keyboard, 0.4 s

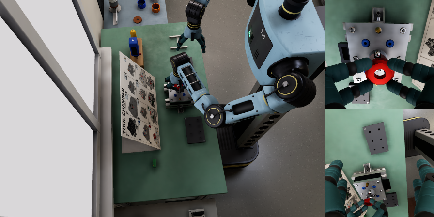R 119 1076 824, -2 99 -14, 99 0 -13, 112, tips 19 -66 131, 19 66 131, -19 66 131, -19 -66 131. L 53 1155 640, 0 100 0, -100 0 -9, 18, tips 19 17 108, 19 -17 108, -19 -17 108, -19 18 108. Base. Camera 2106, -2 91 41, 100 2 0

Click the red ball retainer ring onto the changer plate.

L> d3 f4 s1 k3 j1 x15
